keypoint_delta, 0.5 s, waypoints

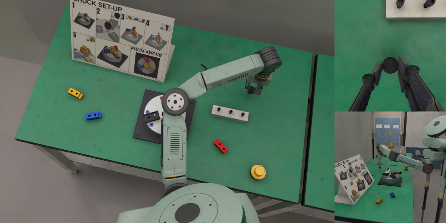R 370 1345 595, 0 100 0, -97 0 23, 31. Base. Camera 2256, 1 94 34, 100 -1 0

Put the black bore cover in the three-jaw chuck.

R500471500470501508531501494 B500500500
